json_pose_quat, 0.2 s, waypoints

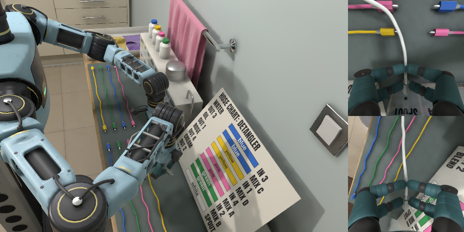R 418 -290 899, 0 0 -100, 87 50 0, 0, tips 19 -7 109, 19 9 110, -19 12 109, -19 -12 109. L 475 -54 821, 5 0 -100, 3 100 0, 0, tips 19 6 109, 19 -8 109, -19 -12 109, -19 12 108. Base. Camera 224 -723 1590, 31 65 -69, 93 -34 10
{"right": {"position": [0.418, -0.290, 0.899], "rotation": [0.002, 0.500, 0.866, 0.000], "gripper": 0.000, "thumb": [0.019, -0.007, 0.109], "index": [0.019, 0.009, 0.110], "middle": [-0.019, 0.012, 0.109], "ring": [-0.019, -0.012, 0.109]}, "left": {"position": [0.475, -0.054, 0.821], "rotation": [0.023, 0.013, 1.000, -0.002], "gripper": 0.000, "thumb": [0.019, 0.006, 0.109], "index": [0.019, -0.008, 0.109], "middle": [-0.019, -0.012, 0.109], "ring": [-0.019, 0.012, 0.108]}, "base": [0.000, 0.000, 0.000]}

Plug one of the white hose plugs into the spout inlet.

{"right": {"thumb": [0.019, -0.002, 0.106], "index": [0.019, 0.001, 0.105], "middle": [-0.019, 0.006, 0.105], "ring": [-0.019, -0.006, 0.105]}, "left": {"position": [0.481, -0.055, 0.821], "rotation": [0.027, 0.014, 1.000, -0.001], "thumb": [0.019, 0.002, 0.106], "index": [0.019, -0.002, 0.105], "middle": [-0.019, -0.006, 0.105], "ring": [-0.019, 0.007, 0.105]}}
